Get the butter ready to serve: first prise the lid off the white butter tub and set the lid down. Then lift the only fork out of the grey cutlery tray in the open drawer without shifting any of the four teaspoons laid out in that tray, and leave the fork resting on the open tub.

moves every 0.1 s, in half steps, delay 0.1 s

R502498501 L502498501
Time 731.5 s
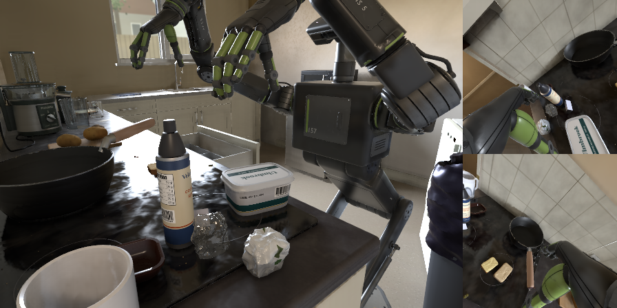C518 R454498436500600500419500441096t515488623i521606624m504606625r487607622l472604602e484502505 L508510359500600500580500559096t515512623i521394624m504394625r487393622l472396602e580515361

Rt500499499i500502499
Rt500492497i500509496m500505498r500503499
Rt498485492i500517490m500512493r500509495l499505497
Rt499480487i500522484m500520486r500516490l499511492
Rt500484488i500517487m500515489r500517488l498518484
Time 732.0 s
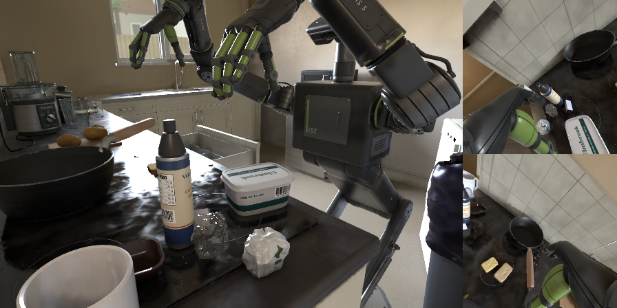C518 R454498436500600500419500441096t514477618i521616620m504614621r487612619l471607601e484502505 L508510359500600500580500559096t515512623i521394624m504394625r487393622l472396602e580515361

Rt499490490i500510490m500510491r500511491l499513487
Rt501496495m500506495r500507494
Rr500506495l499504495
Rt501501500i500498501m500501500r500502498l500502498
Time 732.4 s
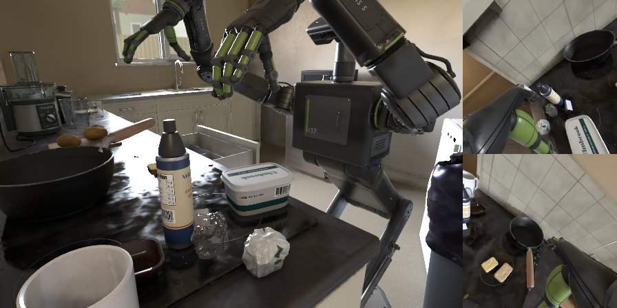C518 R454498436500600500419500441096t514464607i521630608m504629609r487627607l471620589e484502505 L508510359500600500580500559096t515512623i521394624m504394625r487393622l472396602e580515361

R508502501498500499500t500502501i500497502r500498502l500501499 L503500503500504500500
R515508501494502498500t500507506i500493504m500497502 L503502503500508500500e506502496
R520514498493502495500t500502502i500498501m500499500e495508521 L504504506500512500500e513500492
R524518498491502495500t500507505i500495503m500496501e495508526 L504504506499516502500
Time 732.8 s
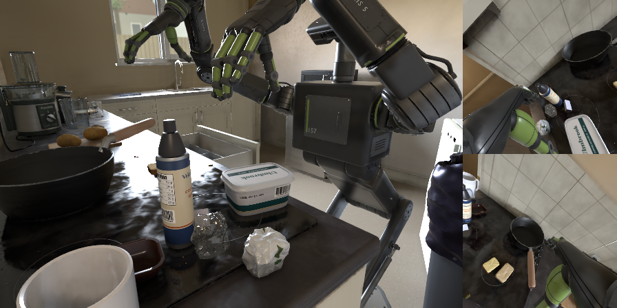C518 R456500435501600497419499441096t515468610i521625610m504628610r487627608l470622587e483503507 L508511359500600500583500556096t515512623i521394624m504394625r487393622l472396602e581515360

R529520497489504494500t500499500i500501500m500498502 L504506506499520502500e514502490
R529524495488504492500t500503502i500499501m500499501 L504508506500522500500e521496488
R532524494488502492500t500497499i500503499m500502500 L506508506500522500500e518498490
R534528495487502493500i500501500m500500501 L506508506500522500500e509508493
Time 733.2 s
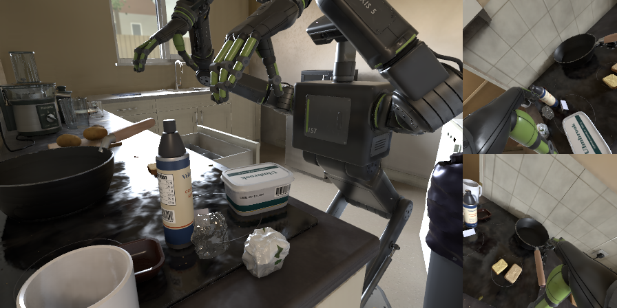C518 R462505434506599489418499443096t515470612i521624611m504626612r487626609l470622587e481508512 L509512360500600499590500543096t515512623i521394624m504394625r487393622l472396602e585515358

R536528494486504493500m500500501 L506508508500526500500e506514494
R537530492484504490500 L506510508502528501500
R537532490484504490500 L506512508502528501500
R536532487484504490500 L506510508500530500500
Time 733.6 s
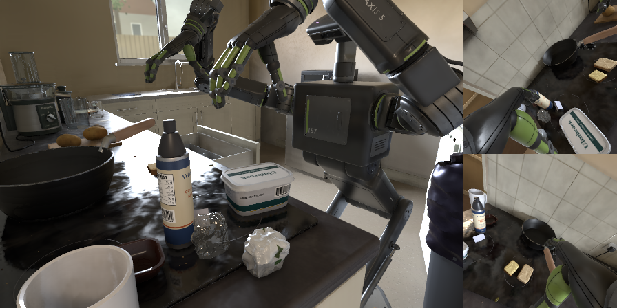C518 R470512432511597478416497446096t515468611i521625611m504626612r487626609l470622587e479515516 L509515362500600500597500524096t515512623i521394624m504394625r487393622l472396602e587519356

R537534485482504490500 L506512508500530500500
R538534483482506490500 L506512508500530500500
R536536481482506490500 L506514508500532500500
R535538478482504490500 L506514508500532500500
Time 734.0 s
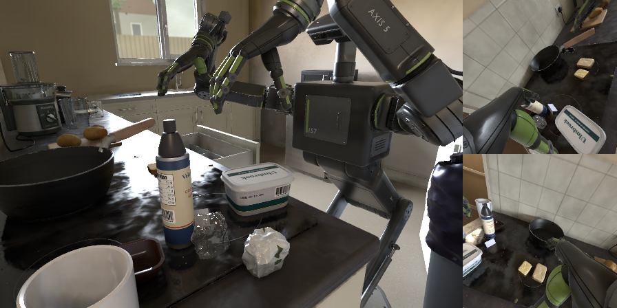C518 R478520427517592465414497450096t515468611i521625611m504626612r487626609l470622587e478522519 L510518363500600500600500501096t515512623i521394624m504394625r487393622l472396602e587522355

R535538478481504487500 L506512508502532501500
R533538478481504487500 L506514508502534501500
R531536477482506490500 L505514510500534500500
R534536476482506490500 L505514510500534500500
